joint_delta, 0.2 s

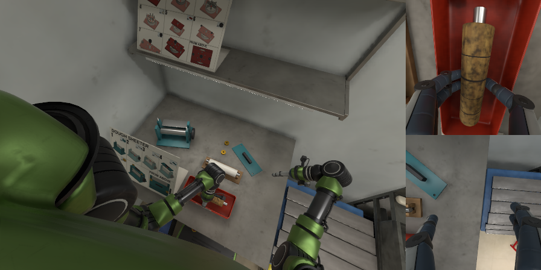R joints 12 6 97 41 -106 75, 518 -240 1029, 17 0 -98, 17 -98 3, 126, tips 0 -75 146, 12 74 147, -12 74 147. L joints -25 -12 94 15 -113 28, 300 95 895, 10 0 -99, -99 -1 -10, 37, tips 0 27 144, 12 -27 147, -12 -27 147. Torso joints 842. Base. Head 26 57. Camera 96 30 1834, 49 24 -84, 44 -90 0

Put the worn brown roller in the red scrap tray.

L500504492501498501485t500466485i500531487m500531487 B500500500 E499500
